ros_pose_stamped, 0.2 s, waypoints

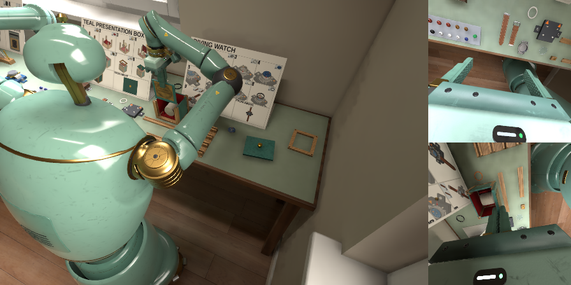R 484 -23 214, -1 -1 -100, -100 -2 1, 4. L 377 348 209, 0 0 -100, 0 -100 0, 110. Base. Camera -120 -505 749, 60 26 -76, 42 -91 2
right_pose: {position: {x: 0.4837, y: -0.0232, z: 0.2144}, orientation: {x: 0.713, y: -0.701, z: -0.001, w: 0.006}}
right_gripper: {position: 0.0037}
left_pose: {position: {x: 0.3774, y: 0.3485, z: 0.2086}, orientation: {x: -1.000, y: -0.001, z: 0.000, w: 0.001}}
left_gripper: {position: 0.1100}
base: {forward: 0.0000, left: 0.0000, turn_left: 0.000}

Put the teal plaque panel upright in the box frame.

right_pose: {position: {x: 0.4952, y: -0.0036, z: 0.2038}, orientation: {x: 0.713, y: -0.701, z: 0.000, w: 0.000}}
right_gripper: {position: 0.0002}
left_pose: {position: {x: 0.3773, y: 0.3483, z: 0.2087}, orientation: {x: -1.000, y: -0.001, z: -0.001, w: 0.000}}
base: {forward: -0.0001, left: 0.0000, turn_left: 0.000}
